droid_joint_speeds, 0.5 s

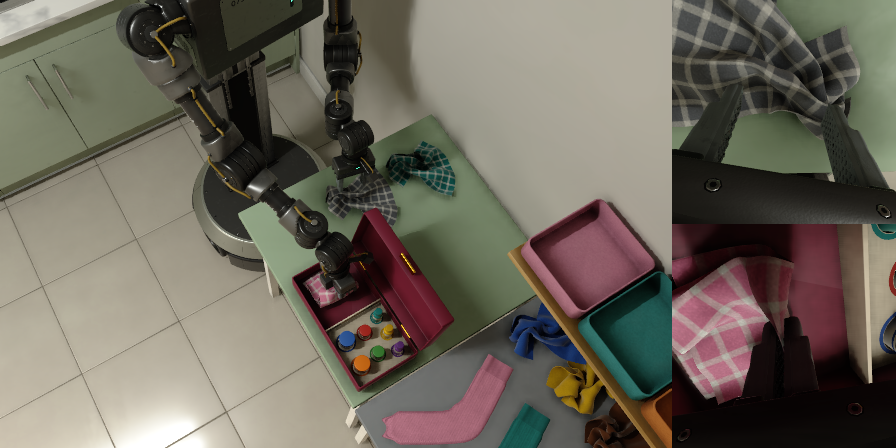R joints 36 -6 -14 45 3 -70 -71, 654 -153 54, 22 -3 -98, 97 -11 22, 3. L joints 7 -1 -39 96 37 -96 -14, 422 65 79, 11 -8 -99, -29 -96 5, 60. Torso joints 915. Base. Camera 1045 -541 1753, -30 27 -91, 61 79 3

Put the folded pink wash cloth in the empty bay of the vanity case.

[0.21, -0.04, 0.02, -0.54, -0.03, 0.36, 0.03, 0.99, 0.00, 0.00, 0.00, 0.00, 0.00, 0.00, 0.00, 0.45, 0.000, 0.000, 0.000, 0.000]
